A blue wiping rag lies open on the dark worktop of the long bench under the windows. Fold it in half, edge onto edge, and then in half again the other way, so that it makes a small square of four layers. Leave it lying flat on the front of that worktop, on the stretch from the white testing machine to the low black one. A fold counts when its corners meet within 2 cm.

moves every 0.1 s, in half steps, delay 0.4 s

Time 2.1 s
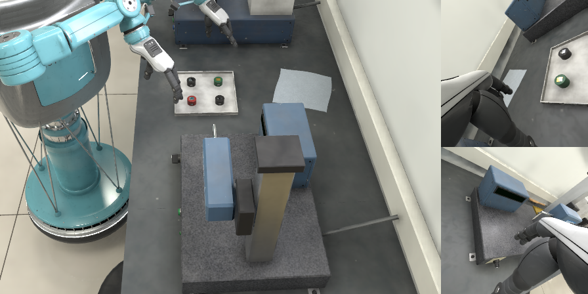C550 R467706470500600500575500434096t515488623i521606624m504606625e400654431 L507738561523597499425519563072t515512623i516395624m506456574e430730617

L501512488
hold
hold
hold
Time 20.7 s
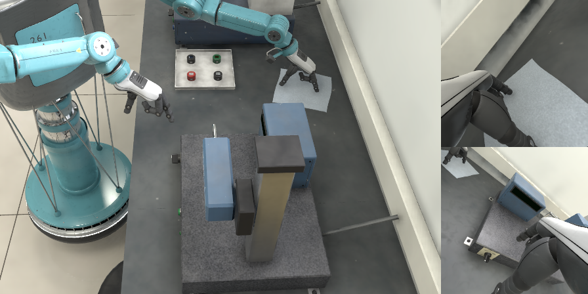C550 R460713450500600500597500477072t515488623i515605624m506544574e378646414 L573759533500600500403500523072t515512623i515394624m506456574e482699560

hold
Lt501499500
L496504496
L489504487500498500500
L480504477500496502500t501499501i501500500
L474504472500494502500
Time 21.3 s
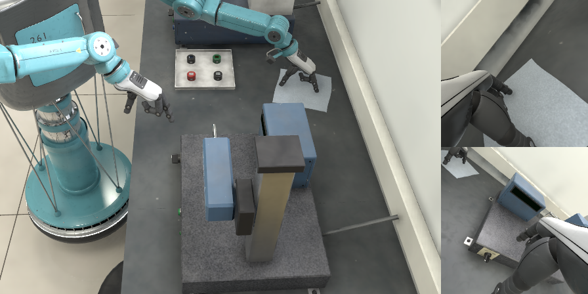C550 R460713450500600500597500477072t515488623i515605624m506544574e378646414 L573760533500600500403500523073t515513623i515394624m506456574e482698560

L470504470500494502500
L466504466500494500500t501498500
L459504461500494500500
L455506457500492502500t500499500
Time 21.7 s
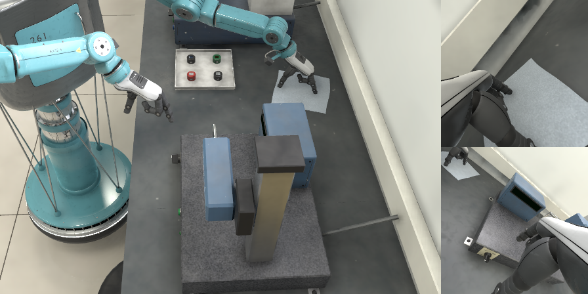C550 R460713450500600500597500477072t515488623i515605624m506544574e378646414 L570760530500600500402499522073t515513623i515394624m506456574e479703561

L455506457500492502500
L453504457500492502500
L453504459500492502500t500500499i501498499
L453504457500492502500
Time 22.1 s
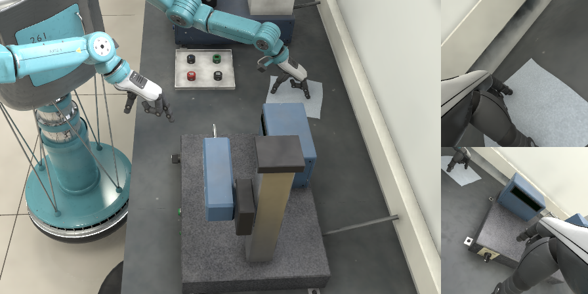C550 R460713450500600500597500477072t515488623i515605624m506544574e378646414 L563760522500600500401500517070t516511623i515395624m506456574e475710561

L453504457500492502500t500499499
L453504459500494502500t500499501i500498499
L451504463500494502500t500500501
L446504472
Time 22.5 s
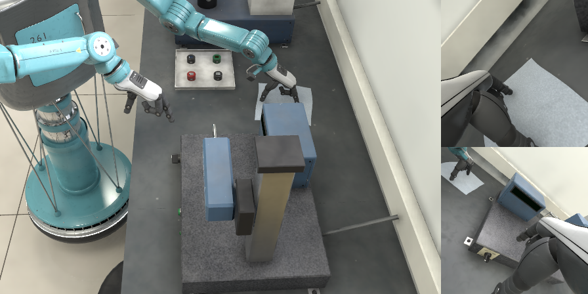C550 R460713450500600500597500477072t515488623i515605624m506544574e378646414 L553760514499600500401499511071t516511623i516395624m506456574e470715559

L438504478i500497499
L437504484t500502500
L437504486
L437504486i500498499
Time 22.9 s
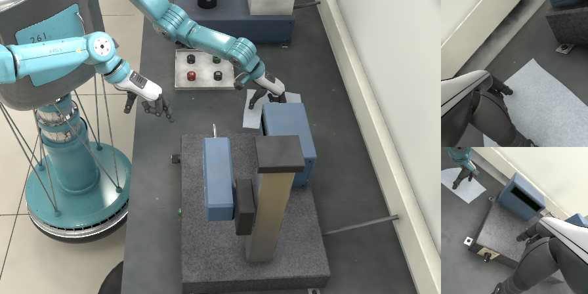C550 R460713450500600500597500477072t515488623i515605624m506544574e378646414 L543760505500600500400500506070t515511623i515396624m506456574e464719557

L437504488t500502499
L435504493
L435504495
L436504497i500498499
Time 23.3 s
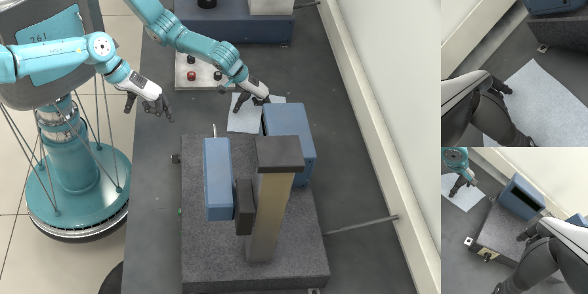C550 R460713450500600500597500477072t515488623i515605624m506544574e378646414 L530760502499600500400499506072t515512623i515393623m506456574e458725558

L435504495
L435504495
L436504497t501499500
L434504497
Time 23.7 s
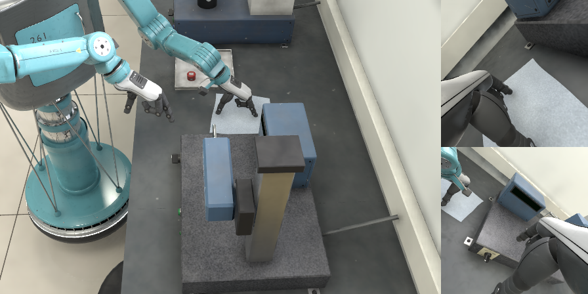C550 R460713450500600500597500477072t515488623i515605624m506544574e378646414 L517760500500600500400500506073t515513622i515394624m506456574e450729561

L436504497t501498500i501498499
L438504496t500498500
L440504496t500497500
L446504498
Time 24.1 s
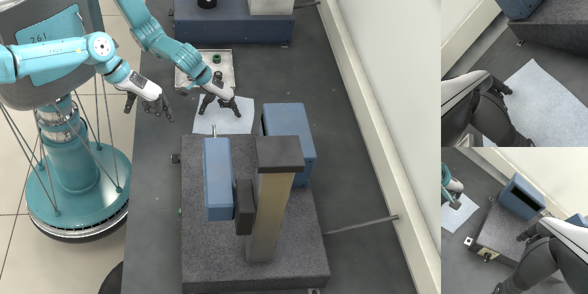C550 R460713450500600500597500477072t515488623i515605624m506544574e378646414 L503760499500600500400500506072t515513622i515395624m506456574e443733562

L458504499t500497501
L476504500
hold
Li500497498
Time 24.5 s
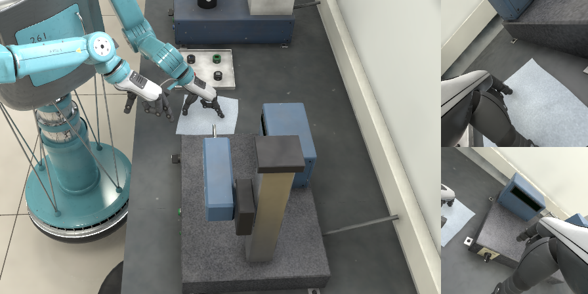C550 R460713450500600500597500477072t515488623i515605624m506544574e378646414 L491760499500600500400500506069t516510622i516394624m506456574e436735563

Li500497498
Li500496498
Lt501500500
L500504500500500500500i500496498
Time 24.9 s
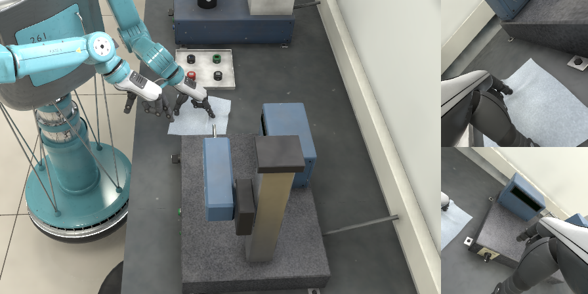C550 R460713450500600500597500477072t515488623i515605624m506544574e378646414 L486760498499600500400499506067t516507623i516394624m506456574e434735564

Li500496498
Li500496497
Li500495497
hold
hold
hold
hold
Li500496497
Li499496497
hold
Lt501499500
hold
hold
Li501496498
hold
hold
Li500497498
Li500497498
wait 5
Li501497498
Ri500498501 Lt500498501i501498499
R511514511502498500500t500506502i500488502 L502494502t499487503i500507502e510498505
R528536530504494498500t500511501i500483501 L502480504t499482502i499513503e520496505
R541550543506492498500t500511501 L507474514498500500500t499486501i499512502e517496515
R543554547506492500500t500511500i500490500 L510478527494502500500t500492499i500508499
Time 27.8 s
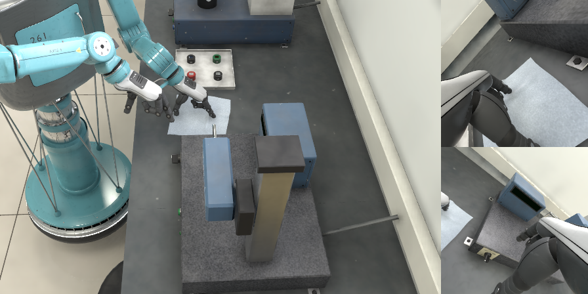C550 R460713450500600500597500477072t515488623i515605624m506544574e378646414 L486760498499600500400499506069t516508623i515392623m506456574e434735564

R541554547506492498500t500511500i500489500 L513486539490504501500t500494499
R541554547508492497500t500512500i500487500 L517490545490506501500t500493500i500501498
R543554545508492497500t500511500i500488500e537542535 L517492545490504501500t500490500i500505499
R543554543506492498500t500510500i500490500e535540540 L515494545490504501500t500491500i500511500
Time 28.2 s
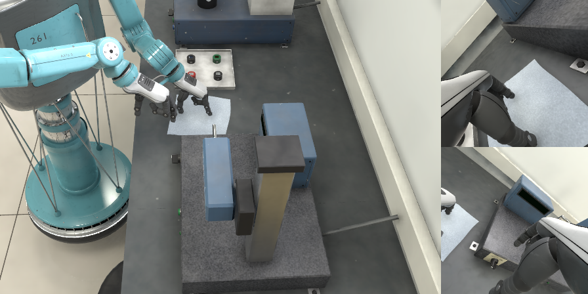C550 R466720457500600503598500481052t515499625i515588625m506544574e386653419 L487756500499600499400499506045t515492625i515409628m506456574e437735567

R539552541506494498500t500510500i500495500e531544540 L513498543490504499500t500491500i500511500
R539552537508496497500t500509500i500496500e525552538 L509502537490502499500t500499500i500512500
R536550531510498497500t500499500e519566535 L506506532492500501500t500499500i500511500
R534550530510500497500t500509498i501487497m500500498e511574535 L504510530494500502500t500498500i500505500
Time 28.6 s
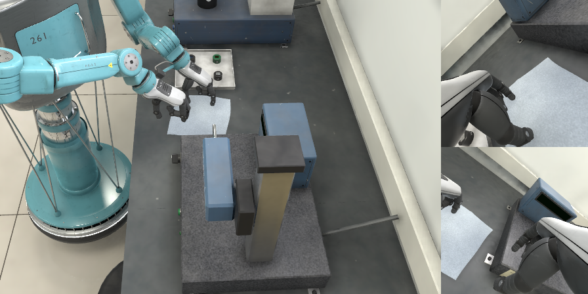C550 R476732467501600509599500487032t515512625i515574625m506544574e395663427 L490754509498600491400499510033t515483625i515413625m506456574e436734578

R528548526t500503500i500499500m499500500e507570536 L502508522496500500500t500501500
R522542521504500498500t500508499i500494499m500500499e504560534 L501504512t502484496i502516496m500500498
R515540517t502518496i502487496m500500498e502550532 Lt500498500i500503500m501500500
R511538515t500500501i500504500m500500501e500544532 Lt501488497i501512497m500500499
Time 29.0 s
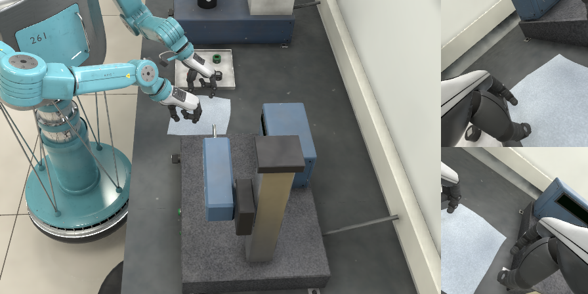C550 R484743475501599515599500490022t515519625i515569625m506544574e399676435 L492754517498599485401500511022t515479625i515428626m506456574e433732587

R507528512t499495501i499509502e500532524 Lt499506501i499494501m500500501
Rm500500502e501516510 Li499495501
hold
Rt500499500 Lt500503501
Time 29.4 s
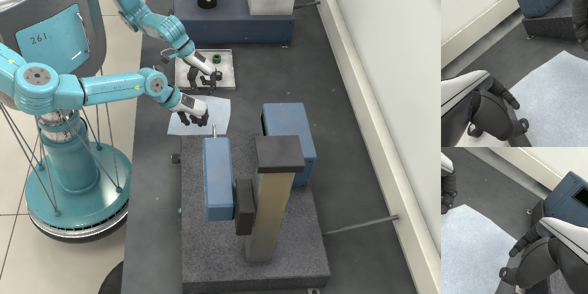C550 R488752480502598517599500490002t516533622i517557623m506544572e400687443 L492755519498599483401500511010t516471623i516435624m506456573e432732589

hold
R500508498 L502506498498498500500
R501522492e495522510 L502518498498498502500
R501528492e493528513 L502522498
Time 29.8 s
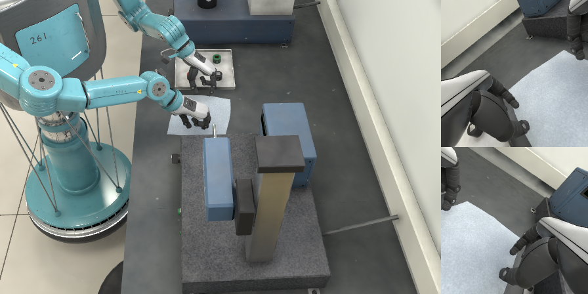C550 R489754481502598517599500489017t515524624i515569626m506544574e400689444 L492755519498599483401500511017t515475624i515431625m506456574e432732589

R500522496 L500520500
R500512500 L500514500
R500506500
hold
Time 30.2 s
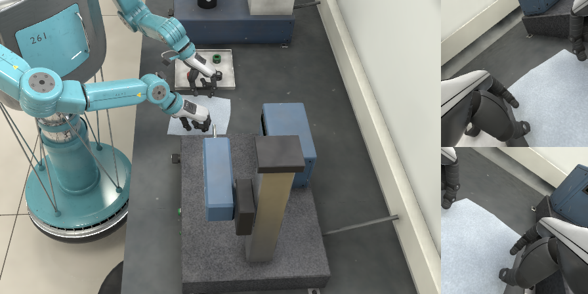C550 R489758480502598517599500489017t515524624i515569626m506544574e399693445 L493758519497598483401499510017t515476624i515431625m506456574e431732589

hold
R500506500500500502500t500503500i499496500 Lt500496500i500503500
R500506500500500504500t500505500i500495500 L500506500500500504500t500494500i500505500
R500506500500500506500i500494500 L502506500500500506500
R500508498t500504500i500494500 Lt500495500i500505500
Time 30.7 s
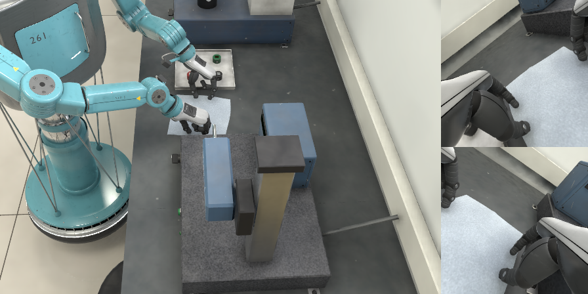C550 R489759480503598517599499490017t515524624i515569626m506544574e399693446 L493759519498598482401500510017t515476624i515431625m506456574e431732589

Rt500504500i500494500 Lt500496500i500505500
Rt500504500i501494500 Lt500496500
Rt500504500i501494500 Lt499496500i500504500
Rt500504500i501495500 Lt499495500i500504500
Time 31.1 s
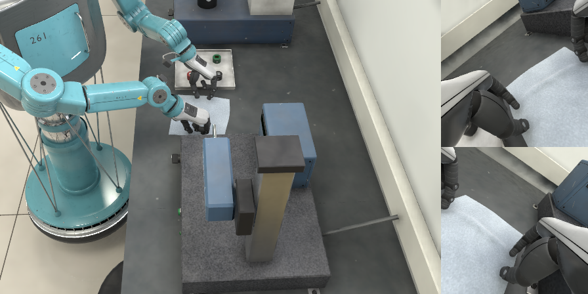C550 R489759480501598518599501490010t515529624i515564626m506543574e399693447 L493759518496598482401498510010t515471624i515435625m506456574e432732589

Rt500504500i500495500 Lt500495500i501504500
R498508500t500504500i501495500 Lt500495500i501504500
Rt500505500i501495499 Lt500495500i501504501
Rt500505500i501495499 Lt500495500i500504500
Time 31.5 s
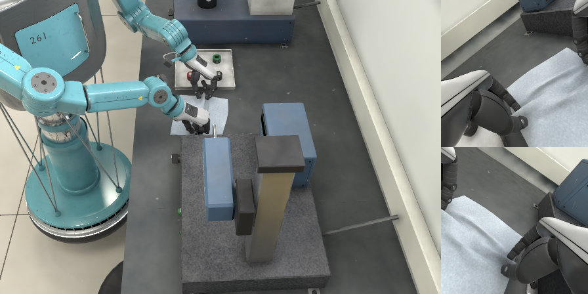C550 R489759480501598518599501490002t515533624i516556626m506543574e399693447 L493759518496598482401498510003t515466625i516441625m506456574e432732589

Rt499506500 Lt499494500i500505499
Rt500504499i500497499 Lt500493499i501507498
Rt500509497i501492497m500500498 L500506500t500496499i501504499
Rt500509497i501490497m500500497 Lt500492497i501509497m500500498
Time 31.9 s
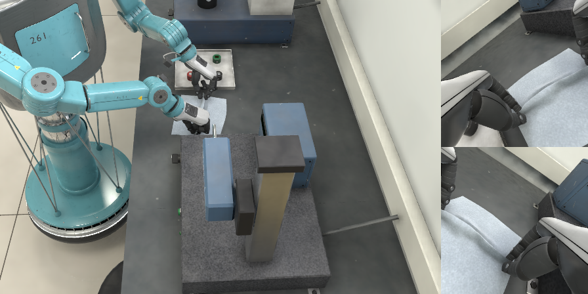C550 R489759480500598518599502490000t516536625i517552626m506543574e399693447 L493759519496598482401497510000t515461625i517446626m506456574e432732589

Rm500500497 Lt500491497i501510497m500500497
Rm500500497 Lm500500497
Rm500500497 Lm500500497
Rm500500497 Lt501490497m500500497
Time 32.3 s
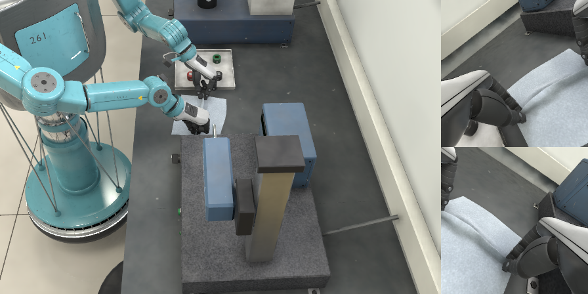C550 R489759480500598518599502490000t515537625i517552626m506544573e399693447 L493759518495598482401497510000t515460625i516446626m506456574e432732589

Rm500500497 Lm500500497
R498506498m500500497 L500504500m500500497
R498500498m500500497 L500498500m500500497
R500492498 L500488500m500500497
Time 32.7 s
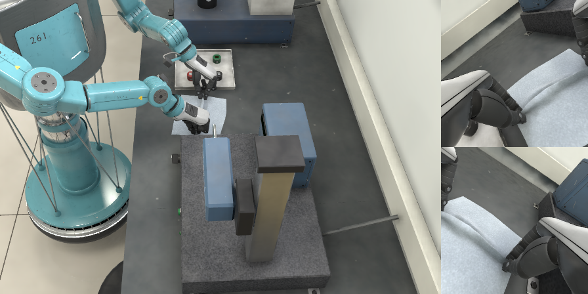C550 R489759480500598518599502490000t515537625i517552626m506544569e399693447 L493759518495598482401497510000t515461626i516447626m506456570e432732588

R500482498m500501498 L500480500m500499498
R500474500t500507498i501493498m500501500 L500476500
R500472500i501494498m500500501 L500474500
R500474500m500500502 L500472500
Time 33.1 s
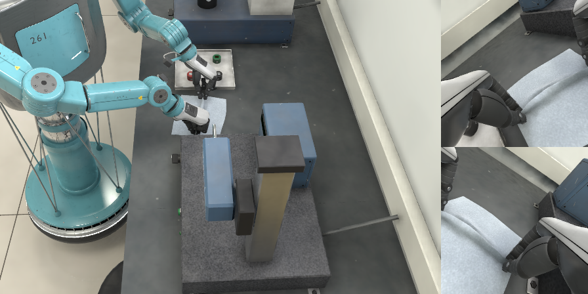C550 R489758480500598518599502490000t515537625i517552626m506544565e399693446 L493758518495598482401497510000t515461626i516447626m506456566e432732588

R500474500500500502500m500500502 L500472500
R500476500i501494498m500500502 L500476500
R500486500 L500486500
hold
